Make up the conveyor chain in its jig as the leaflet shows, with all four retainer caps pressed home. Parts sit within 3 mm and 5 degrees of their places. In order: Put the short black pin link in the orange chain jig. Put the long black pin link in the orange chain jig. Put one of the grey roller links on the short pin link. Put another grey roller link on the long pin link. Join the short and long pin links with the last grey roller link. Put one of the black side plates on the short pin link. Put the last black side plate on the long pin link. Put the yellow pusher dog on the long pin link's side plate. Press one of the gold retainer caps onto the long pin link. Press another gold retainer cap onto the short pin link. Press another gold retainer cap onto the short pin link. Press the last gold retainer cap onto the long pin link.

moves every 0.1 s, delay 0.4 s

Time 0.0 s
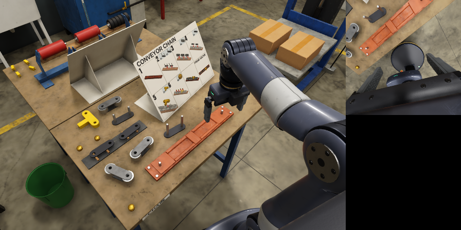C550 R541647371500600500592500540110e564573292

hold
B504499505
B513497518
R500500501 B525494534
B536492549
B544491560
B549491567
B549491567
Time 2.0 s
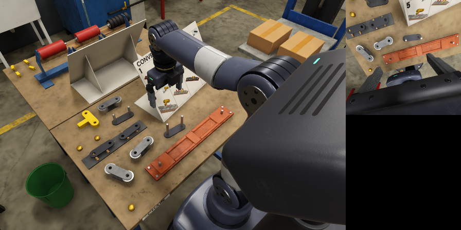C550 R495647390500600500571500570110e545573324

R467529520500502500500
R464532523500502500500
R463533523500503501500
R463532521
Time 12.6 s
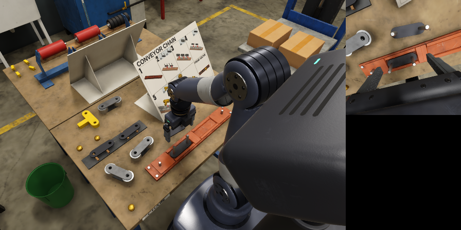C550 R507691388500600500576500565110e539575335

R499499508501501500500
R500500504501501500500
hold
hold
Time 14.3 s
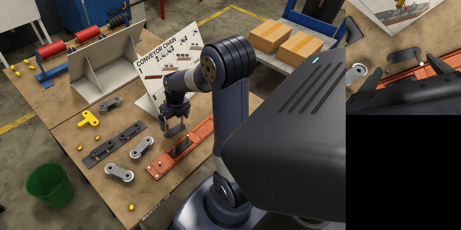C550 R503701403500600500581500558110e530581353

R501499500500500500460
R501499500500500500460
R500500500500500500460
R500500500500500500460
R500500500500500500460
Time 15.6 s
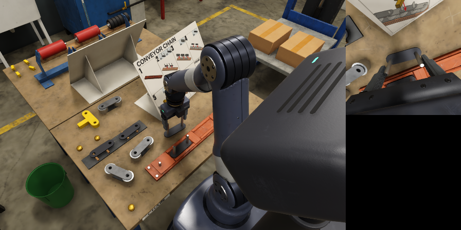C550 R503699403500600499581500559086e531580352

R543495502500495500500
R536497501500496499500
R527498502500497499500
R519498501
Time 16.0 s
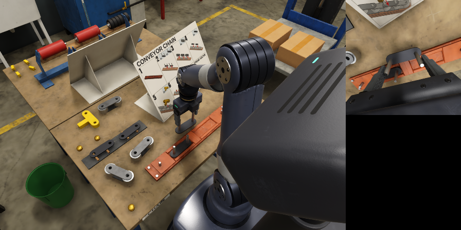C550 R518693404500600499577501564086e539577346

R512498501500498500500
R505499501
R502499500
hold
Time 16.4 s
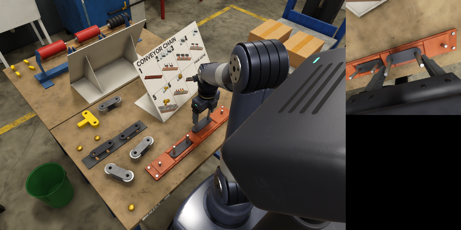C550 R532692405500600499573501569086e544576344

hold
R500499500
R500503500
R499509501
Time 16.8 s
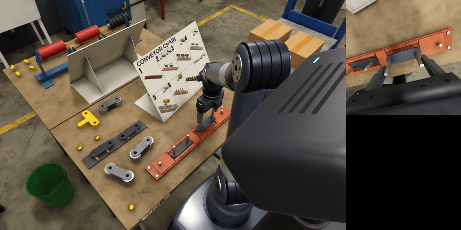C550 R536691405500600499571501570086e545576344

R499513500501500500500
R499512499
R500509499
R500507500
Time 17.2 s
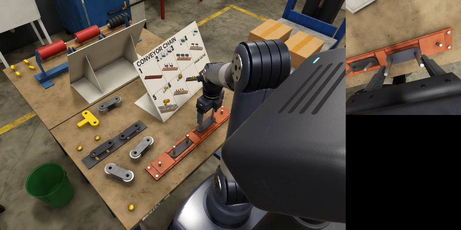C550 R536693405500600499571501570086e545576344

R500505499
R499503499
R499501500
hold
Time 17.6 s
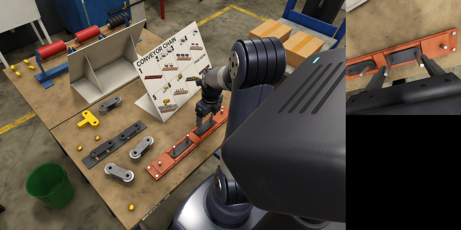C550 R536698405500600500571500570086e544577348

R500501499
hold
hold
R500499500
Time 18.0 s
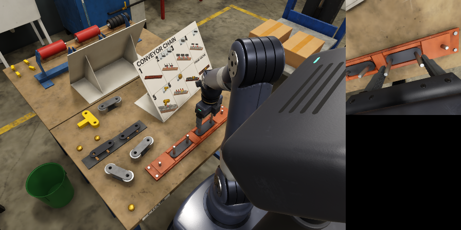C550 R536699405500600500571500570086e544578349

hold
hold
hold
R500500500500500500515
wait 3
R500497500
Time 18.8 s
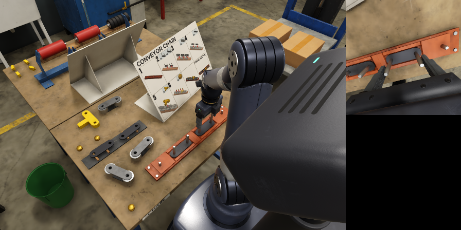C550 R536699405500600500571500570086e544578349

R500489500
R497481499
R490473495500499500500
R480473488500497500500
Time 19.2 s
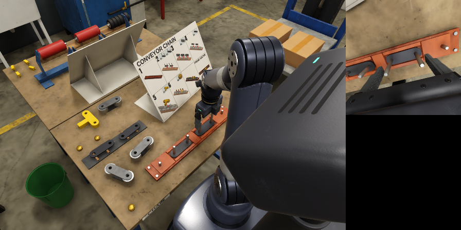C550 R536699405500600500571500570101e544578349

R466484479500495500500
R457498473500495500500
R454506471500494500500
R454508471499494500500
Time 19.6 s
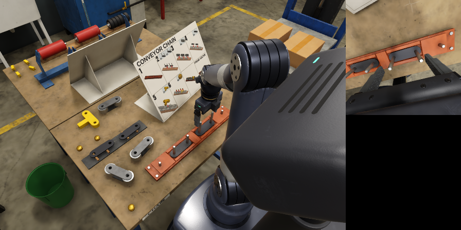C550 R535693405500600500571500570101e544576343

R455509470499494501500
R455509469500494501500
R456508471500495501500
R455508472499494501500
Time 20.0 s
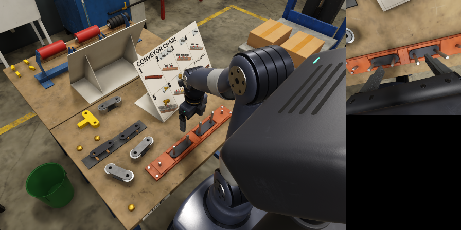C550 R520688395501600501566499575101e542574335

R456508472499494501500
R456508471500494501500
R454508471500494500500
R453508471499494500500
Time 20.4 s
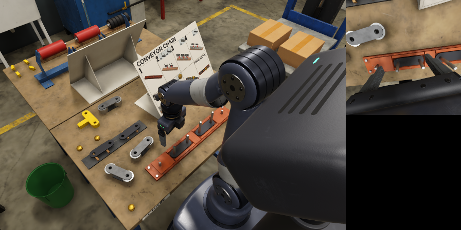C550 R500692382501600501559499580101e537575334

R453508470499495501500
R456508472499495501500
R458507475500495501500
R464506479500496501500
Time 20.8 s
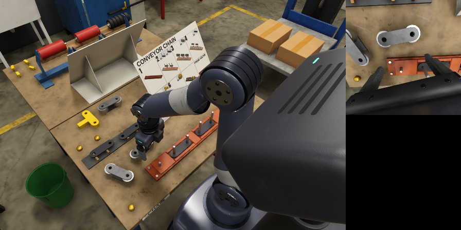C550 R481695369501600501552499585101e528576335

R474504484499497501500
R482504489499497501500
R489502494
R495501497
